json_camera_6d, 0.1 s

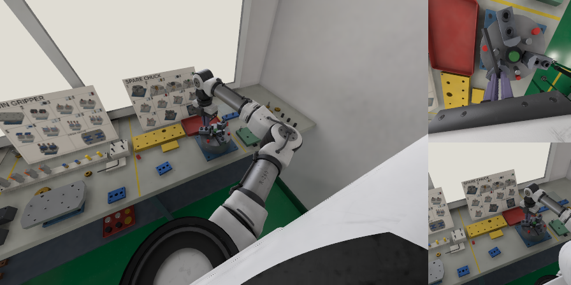R -40 -94 717, 0 66 75, 78 46 -41, 7. Base. Head -26 49. Camera 1473, 0 -66 -75
{"arm": {"position": [-0.040, -0.094, 0.717], "rotation": [0.621, -0.588, 0.519, 0.784, 0.464, -0.413], "gripper": 0.007}, "base": [0.000, 0.000, 0.000], "head": [-0.450, 0.849]}

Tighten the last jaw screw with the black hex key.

{"arm": {"position": [-0.040, -0.093, 0.718], "rotation": [0.660, -0.563, 0.497, 0.751, 0.493, -0.439], "gripper": 0.000}, "base": [0.000, 0.000, 0.000], "head": [-0.450, 0.849]}
